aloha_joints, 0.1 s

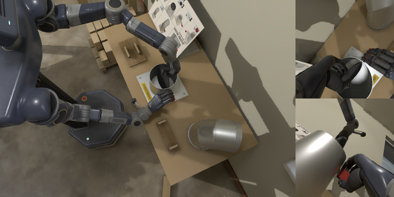R joints -49 12 67 59 127 -56 -149, 588 -119 891, 91 30 -29, 24 21 95, 31, tips 15 23 124, 21 70 125, 4 68 125, -13 65 122, -27 66 109. L joints -1 82 -87 43 77 -78 41, 587 -20 954, -46 -1 -89, -88 7 46, 26, tips 15 -26 124, 21 -68 125, 4 -68 125, -12 -68 122, -27 -69 109. Torso joints 632. Base. Camera 426 -457 1967, 3 30 -95, 98 -18 -2
[-0.016, 1.428, -1.511, 0.745, 1.347, -1.356, 0.719, 0.27, 0.015, -0.026, 0.124, 0.021, -0.068, 0.125, 0.004, -0.068, 0.125, -0.012, -0.068, 0.122, -0.027, -0.069, 0.109, -0.852, 0.214, 1.163, 1.035, 2.225, -0.983, -2.603, 0.32, 0.015, 0.023, 0.124, 0.021, 0.070, 0.125, 0.004, 0.068, 0.125, -0.013, 0.065, 0.122, -0.027, 0.066, 0.109, 0.632, 0.000, 0.000, 0.000]

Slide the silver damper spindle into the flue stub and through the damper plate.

[0.004, 1.464, -1.488, 0.762, 1.355, -1.399, 0.709, 0.27, 0.015, -0.026, 0.125, 0.021, -0.068, 0.125, 0.004, -0.068, 0.125, -0.012, -0.068, 0.122, -0.027, -0.069, 0.109, -0.854, 0.213, 1.163, 1.035, 2.227, -0.982, -2.603, 0.17, 0.015, 0.045, 0.118, 0.021, 0.058, 0.123, 0.004, 0.062, 0.123, -0.012, 0.060, 0.121, -0.027, 0.065, 0.109, 0.632, 0.000, 0.000, 0.000]
